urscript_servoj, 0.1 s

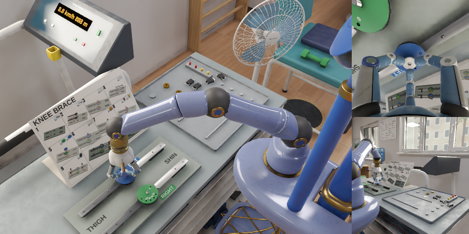R joints -45 56 2 56 -2 68 23, 490 437 61, 0 0 -100, 92 39 0, 23, tips 0 -21 133, 16 9 133, -17 9 132. Torso joints 538. Base. Camera -133 888 1138, 44 -53 -72, -76 -65 1
servoj([-0.7777, 0.9705, 0.0363, 0.9806, -0.0346, 1.1868, 0.4080])
rq_move(214)
set_thumb([0.000, -0.021, 0.133])
set_index([0.016, 0.009, 0.133])
set_middle([-0.017, 0.009, 0.132])
set_torso([0.538])
set_base([0.000, 0.000, 0.0000])

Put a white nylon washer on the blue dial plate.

servoj([-0.7778, 0.9745, 0.0363, 0.9807, -0.0347, 1.1830, 0.4081])
rq_move(240)
set_thumb([0.000, -0.018, 0.131])
set_index([0.013, 0.006, 0.131])
set_middle([-0.013, 0.005, 0.130])
set_base([0.000, 0.000, -0.0001])
